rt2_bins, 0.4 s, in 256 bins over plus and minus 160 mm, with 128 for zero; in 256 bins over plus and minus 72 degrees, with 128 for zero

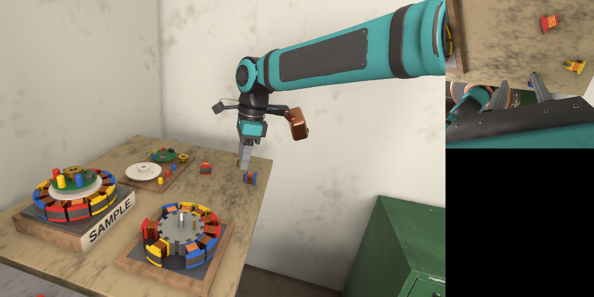R 501 -193 91, 5 4 -100, 60 -80 0, 48. Base. Camera 215 364 408, 49 -77 -42, -83 -56 6

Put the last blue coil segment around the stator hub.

0 125 106 115 126 132 111 143 128 128 128
